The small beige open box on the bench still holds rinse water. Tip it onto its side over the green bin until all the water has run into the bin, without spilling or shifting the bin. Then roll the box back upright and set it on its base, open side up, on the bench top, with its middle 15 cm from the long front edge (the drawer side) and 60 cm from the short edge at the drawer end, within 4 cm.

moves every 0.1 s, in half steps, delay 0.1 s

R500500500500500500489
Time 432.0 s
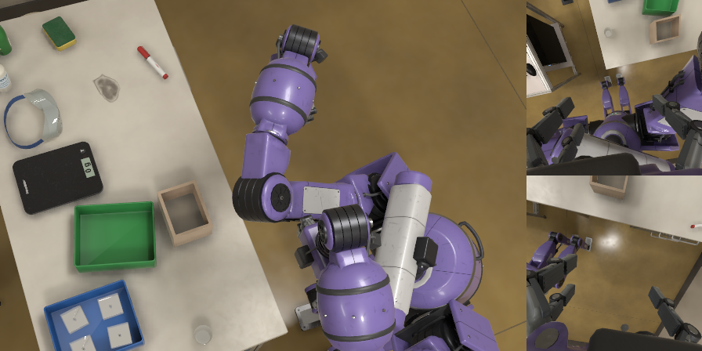C567 R551845438500600500461500592128e533796357 L562809327500600500462500592128e584788256

R496504495
R490510486499500502478
R478522469
R466534450497500505467
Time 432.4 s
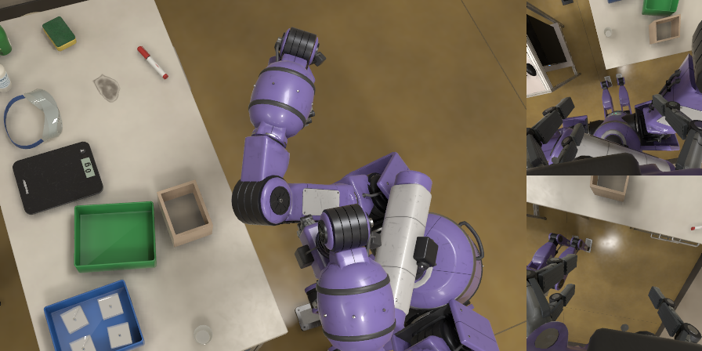C567 R548847435499600499461500592128e533798353 L562808327500600500462500592128e584788256

R458542435498500507500e487554443
R452548429497500509460e480574439
R449552427497500509460e499560434
R449554427495500510460e526530426
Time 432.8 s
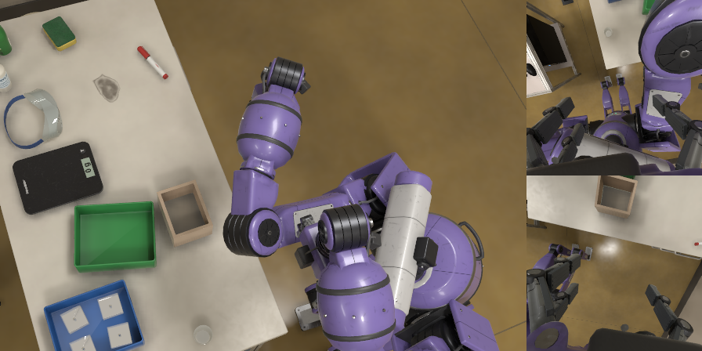C567 R538858419493600498462500592103e531812339 L561809327500600500462500592128e584788256

R451552427495500510470e529532429
R452552429495500510480e522546435
R449558432495500510500e532534438
R449560432495500510500e542524438
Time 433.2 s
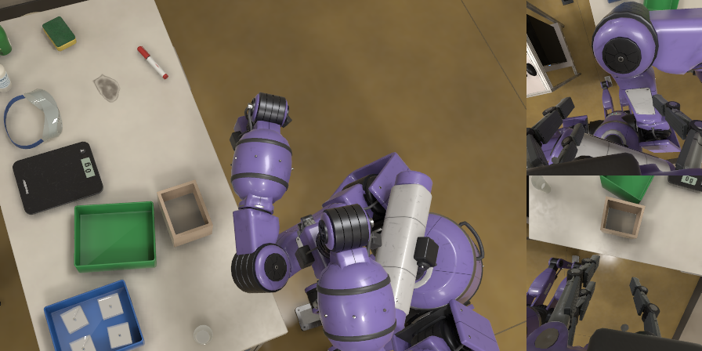C567 R527871404486599494462500592062e537820323 L561809326500600500462500592128e584788256

R450560431495500512500e537538443
R452562435495500512500e529552450
R451568441495500512500
R451572446493498512500
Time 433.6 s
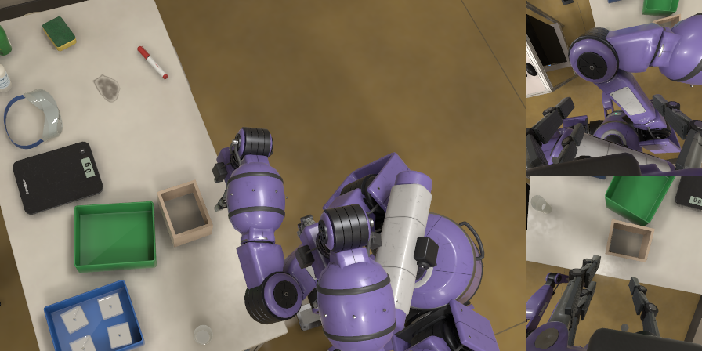C567 R516885389478597491462500593062e544832312 L562808327500600500462500592128e584787256

R455574455493500512500
R463572465495500512500
R472558477497500511500
R482540489497500509500e503522495
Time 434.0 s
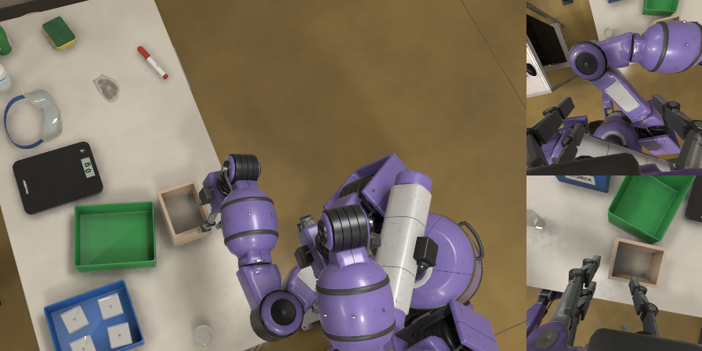C567 R508901381471595488462500593062e547845307 L561809327500600500462500592128e584787256

R490520495
R496506499
hold
hold
R498510499
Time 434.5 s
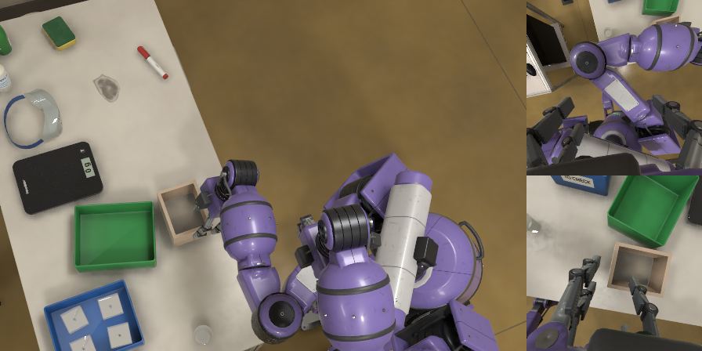C567 R506903380469594487462500592062e547846307 L562808327500600500462500592128e584787256

R493522498
R486538496
R481552493
R481556493
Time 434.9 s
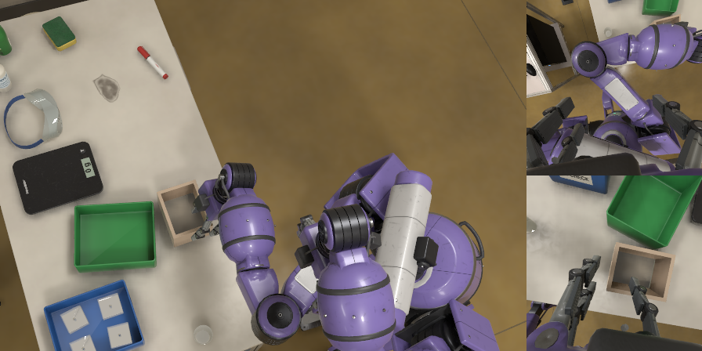C567 R504910380469594487462500592062e547852307 L562808327500600500462500592128e584788256

R483552492
R485546492
R488540493501500502478
R491532497
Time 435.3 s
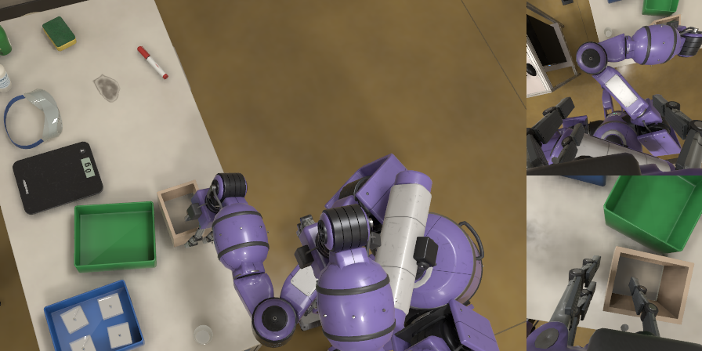C567 R500921378469594487462500592062e547859306 L562809327500600500462500592128e584788256

R493524498
hold
R499502498
R500500500500500500461
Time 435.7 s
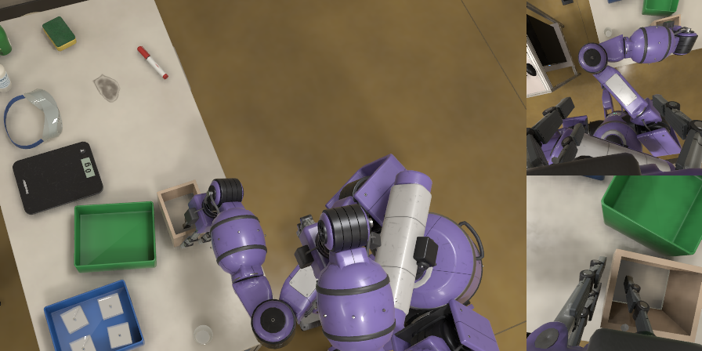C567 R499925377468594487462500592040e548862306 L561809327500600500462500592128e584787256

hold
hold
hold
hold
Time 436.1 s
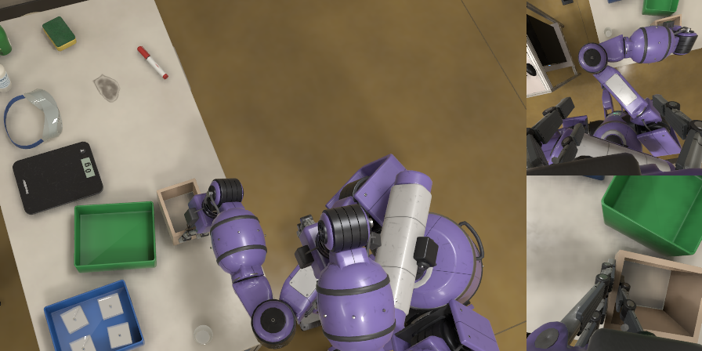C567 R499926377468594487462500592009e548862306 L561809327500600500462500592128e584788256

hold
hold
hold
R500486500
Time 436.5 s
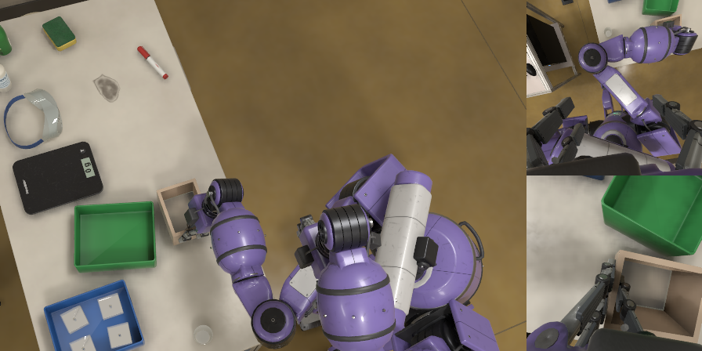C567 R499926377468594487462500592009e548862306 L562809327500600500462500592128e584788256

R500468500
R498440499e499454498
R498416499
R495396497
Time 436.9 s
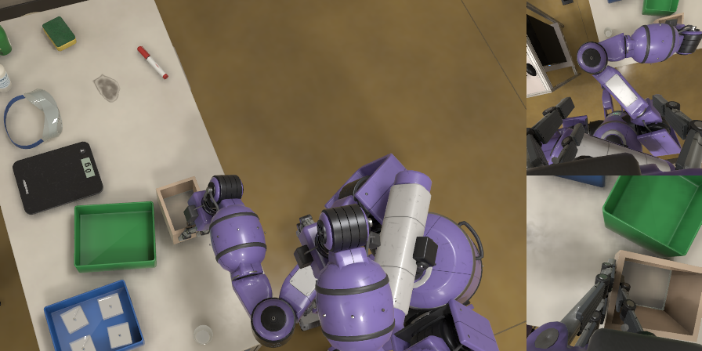C567 R499916377469594486462501592009e547853306 L561809327500600500462500592128e584787256

R489392493502502501500
R475400485502510501500
R460414478501520502500e526438490
R453434474497526503500e524436497
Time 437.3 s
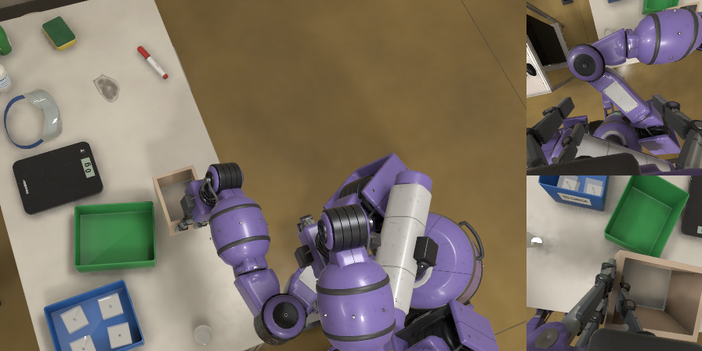C567 R495895375469594489468501595009e550839305 L561809327500600500462500592128e584788256

R450450477490528507500e513458500
R453464483484528511500e502474506
R458472485479524513500e495478510
R458476485477522515500e495478510
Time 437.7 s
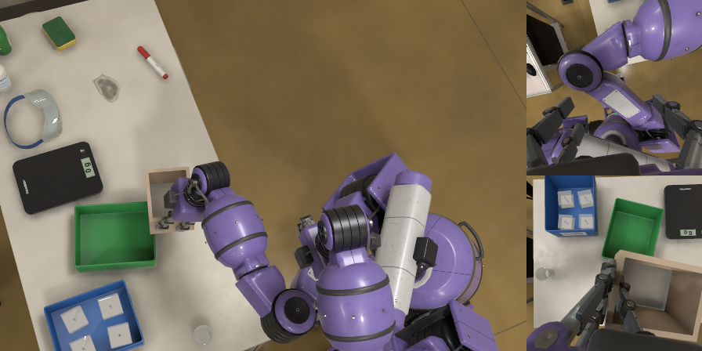C567 R484885370462591486489511599009e551831307 L561808327500600500462500592128e584787256

R461482487478522517500
R458482483478522519500
R459490481478522519500
R456494478481520520500
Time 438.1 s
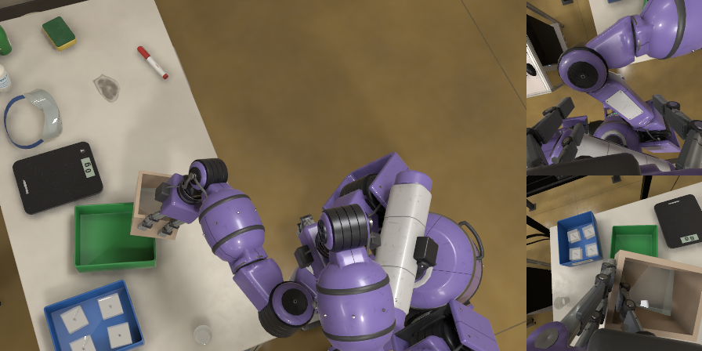C567 R474881367447582477503530595009e550829308 L561809327500600500462500592128e584787256

R453496476481520520500
R452500472482520522500
R449502469484520524500
R441506463487516520500
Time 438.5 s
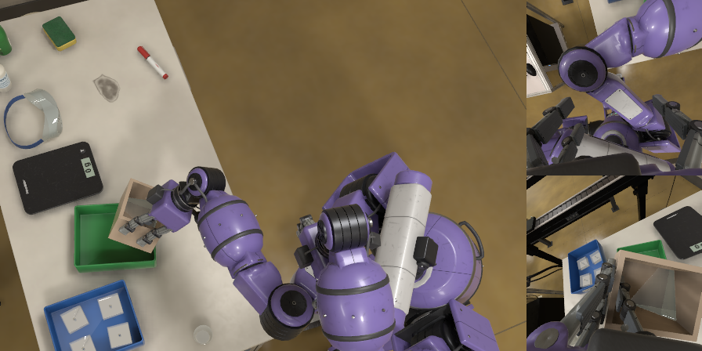C567 R463881361431568474511546588009e551832306 L561809327500600500462500592128e584787256

R438506458490510515500
R452506464496506507500
R470502477
R489498491501500502500
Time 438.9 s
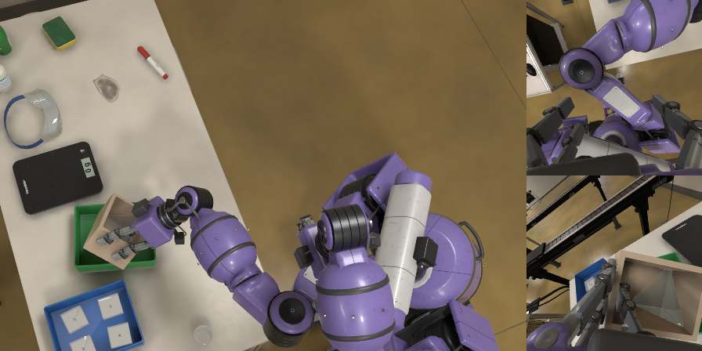C567 R451883353424559474513554583009e552837305 L561809327500600500462500592128e584787256

R499498498
R502498501502500501500
hold
hold
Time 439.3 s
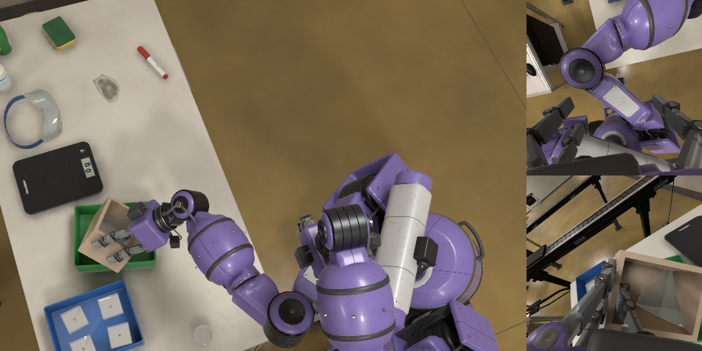C567 R450883352423558474513554583009e552837305 L561809327500600500462500592128e584787256

R502498499
R502498499504500501500
hold
hold
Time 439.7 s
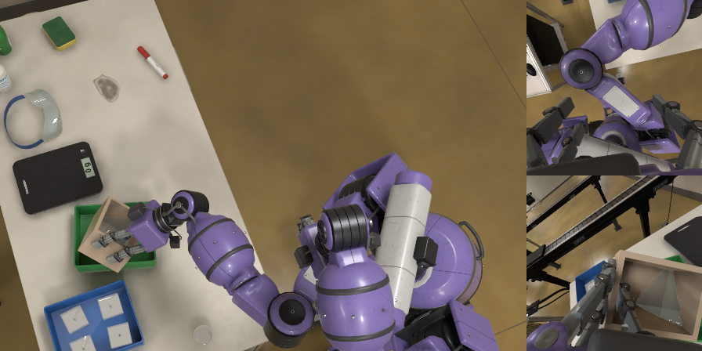C567 R450883352423558475513553584009e552837304 L561809327500600500462500592128e584787256

hold
hold
hold
hold
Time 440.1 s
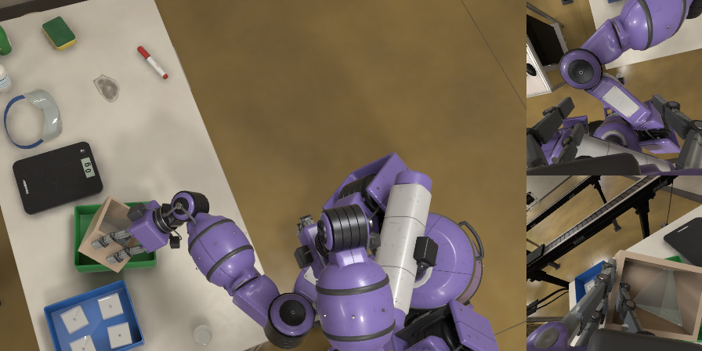C567 R450883352423558475513553584009e552837304 L561809327500600500462500592128e584787256

hold
hold
hold
hold
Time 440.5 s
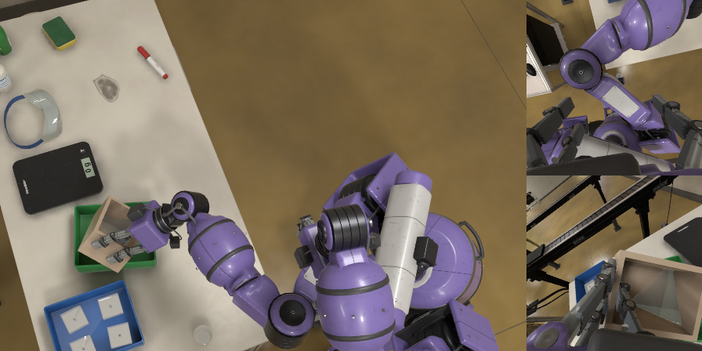C567 R450883352423558475513553584009e552837304 L561809327500600500462500592128e584787256

hold
hold
hold
hold
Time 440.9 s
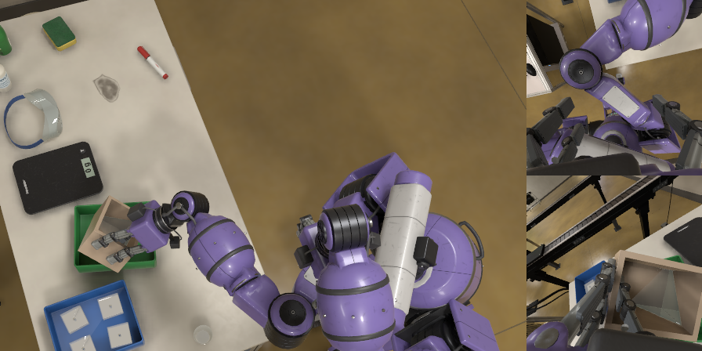C567 R450883352423558475513553584009e552837304 L561809327500600500462500592128e584787256

hold
hold
R502494499498498501500
R502490499492496502500
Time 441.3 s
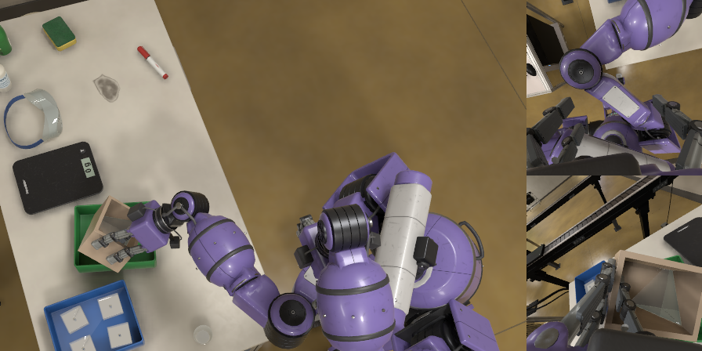C567 R450883352423558474513553584009e552837305 L561809327500600500462500592128e584787256

R499486498485494505500
R497482497478492504500
R494480500473490502500
R492482502469488501500
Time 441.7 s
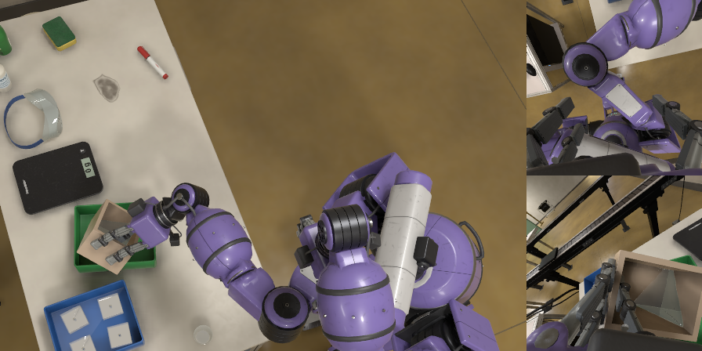C567 R450880352423552462507565575009e546833310 L561809327500600500462500592128e584787256

R490484503468490499500
R492486507469492495500
R493490512469494495500
R495494518469496495500
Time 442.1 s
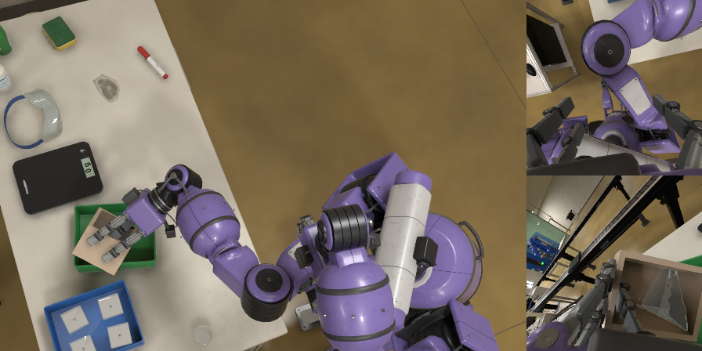C567 R447877353428541444504583556009e536828321 L561809327500600500462500592128e584787256

R497496524469496495500
R498498528469496495500
R496500530472498496500
R496500530472500496500
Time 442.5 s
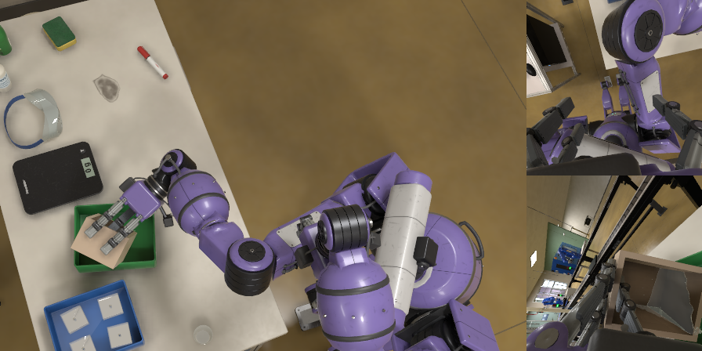C567 R446877358431529433506594534009e527825334 L561809327500600500462500592128e584787256

R495500526472500496500e471484565
R493500525474500495500e475476570
R493498525474500495500e478486561
R495498525475502495500
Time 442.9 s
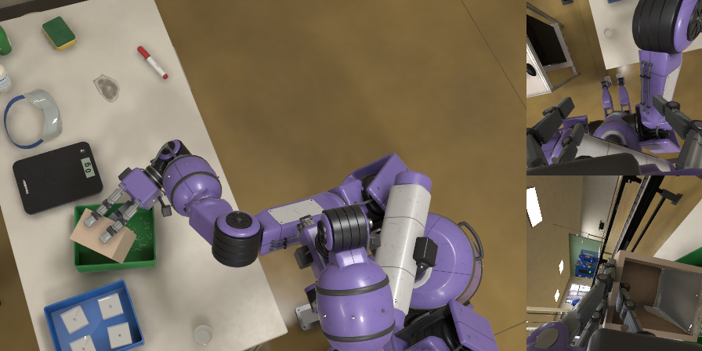C567 R445878364432516428509599513009e521822348 L561808327500600500462500592128e584787256

R495500525475502495500
R494498523474502497500e485492561
R497500524475504499500e488484566
R499496525473506502500
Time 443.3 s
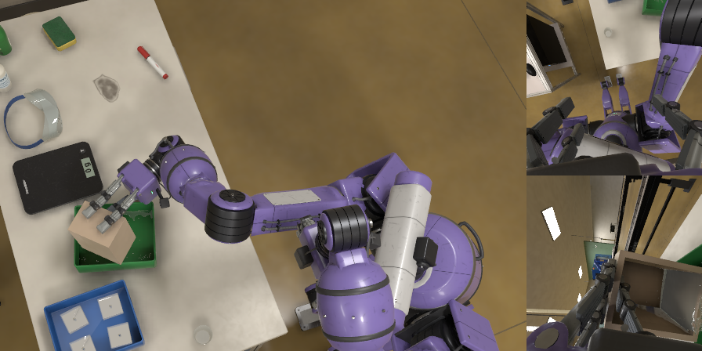C567 R443878369431503427512599493009e518821361 L561809326500600500462500592128e584788256

R501496525474504504500
R504500522476504503500e487526525
R505502515482504503500e490530501
R505502509490502503500e493526496
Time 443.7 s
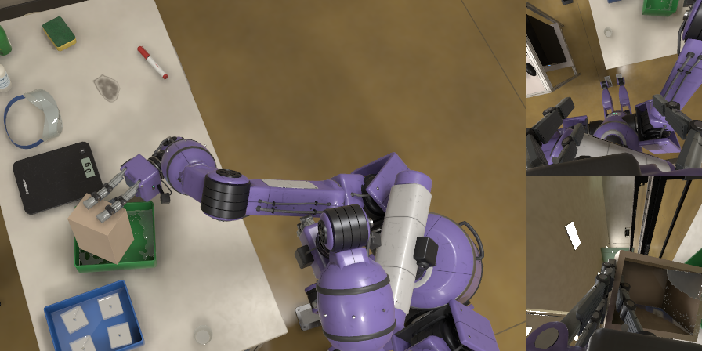C567 R444878375429488431510596474009e516825366 L561809327500600500462500592128e584788256

Re496514499
R502496501496500501500
hold
hold
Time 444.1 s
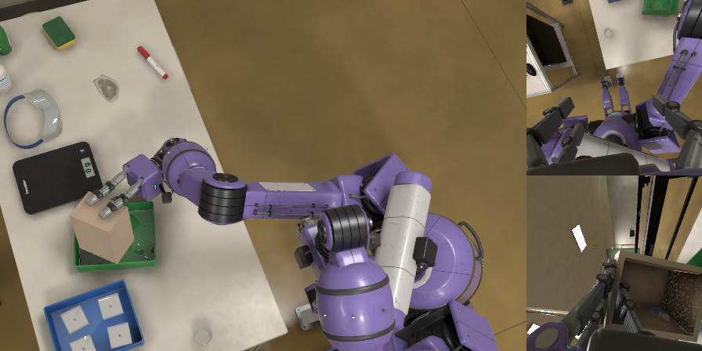C567 R444878376429485432508595470009e515826366 L561808327500600500462500592128e584788256

hold
hold
R500498500498500501500
hold
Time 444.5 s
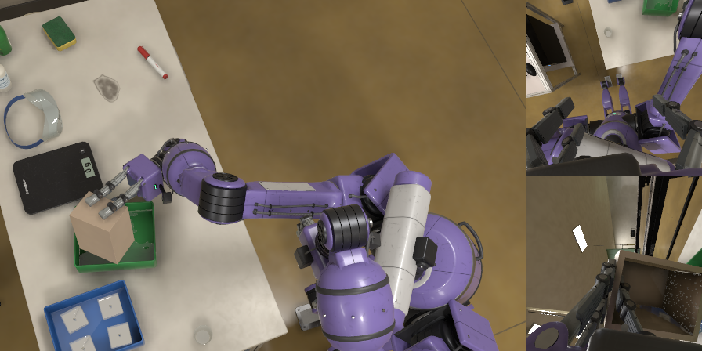C567 R444878376429485432508595470009e515826366 L561809327500600500462500592128e584788256

hold
hold
hold
hold
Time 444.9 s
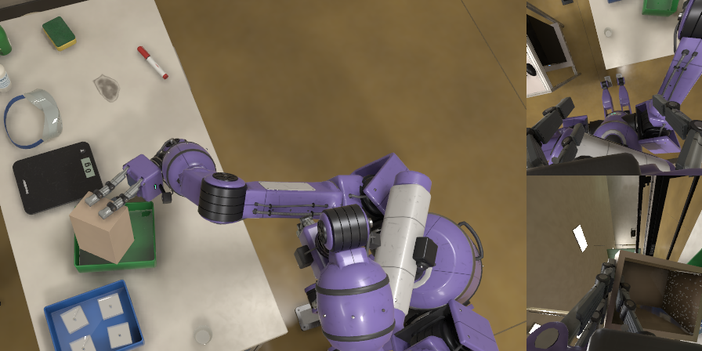C567 R444878376429485432508595470009e515826366 L561809327500600500462500592128e584788256

hold
hold
hold
hold
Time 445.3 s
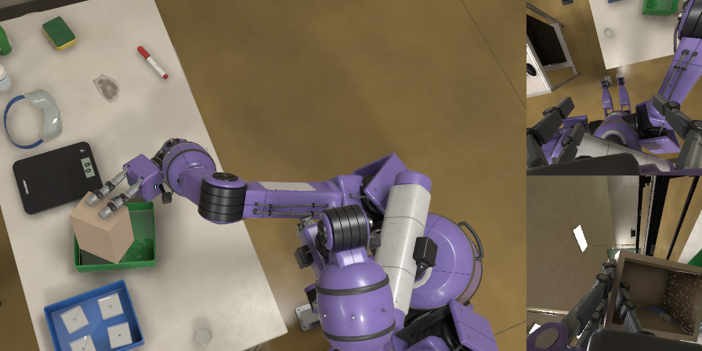C567 R444878376429485432508595470009e515826366 L561809327500600500462500592128e584788256

hold
hold
hold
hold
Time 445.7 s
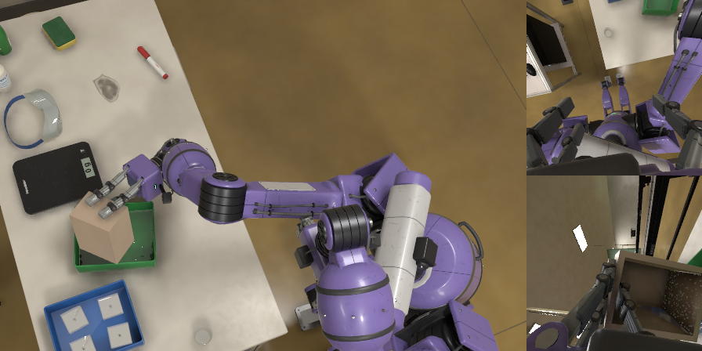C567 R444878376429485432508595470009e515826366 L561809327500600500462500592128e584788256

hold
hold
hold
hold
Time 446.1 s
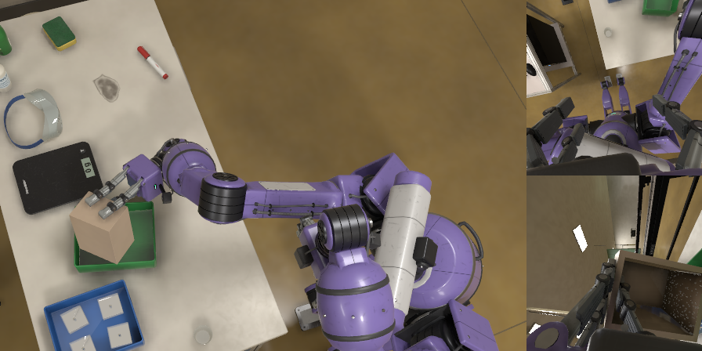C567 R444878376429485432508595470009e515826366 L561809327500600500462500592128e584788256

R499498496502500499500
R497498490508498498500e505488494
R496496480515496495500e510474491
R496496474524496495500e513474475
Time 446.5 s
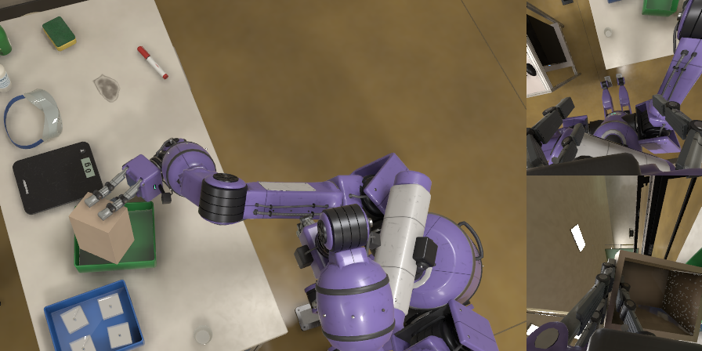C567 R443878374429489430510596475009e516824365 L561809327500600500462500592128e584788256

R502498470530496497500
R505498467534496500500
R507496467532496503500
R511496467533496505500
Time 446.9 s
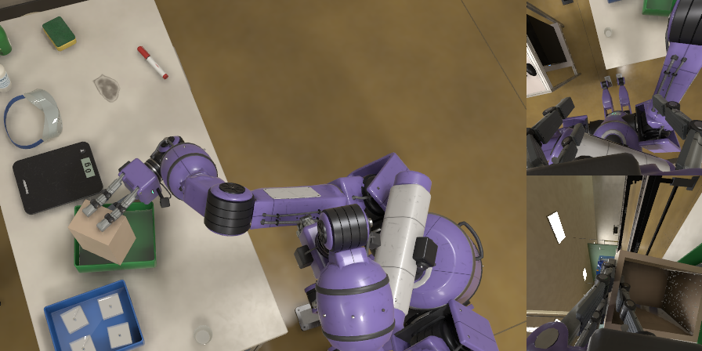C567 R444878367431508428512599500009e520820354 L561809327500600500462500592128e584788256

R511496467533498507500
R509494468533500507500
R509496468533500507500
R508494471533502507500
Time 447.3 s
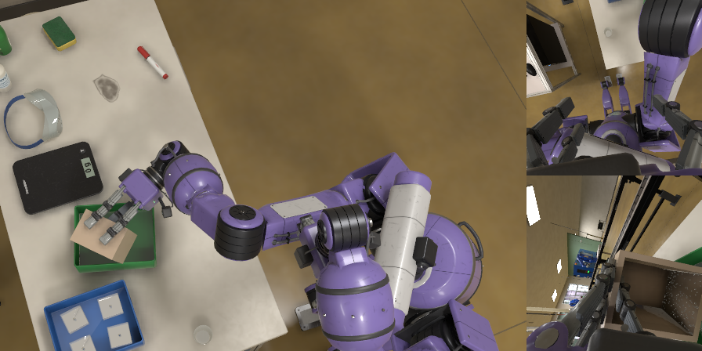C567 R446877360431524431507596526009e527818340 L561809327500600500462500592128e584788256

R508496477533502505500e537504435
R511498488533502505500
R516500504533504507500
R522502518534502509500
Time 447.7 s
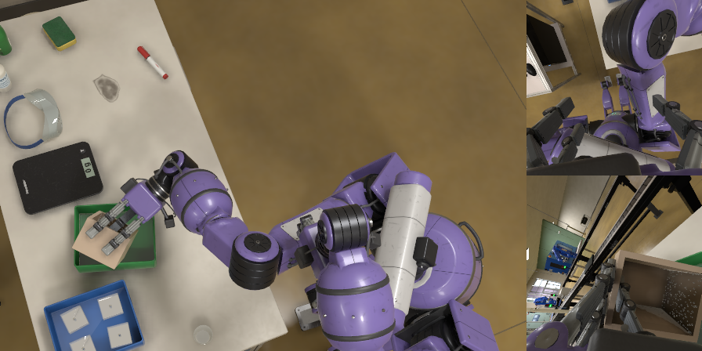C567 R448877356429538441504586551009e535819327 L561809326500600500462500592128e584788256

R529504533533498507500
R535508546533494507500
R538512558533492505500
R538514566532488503500
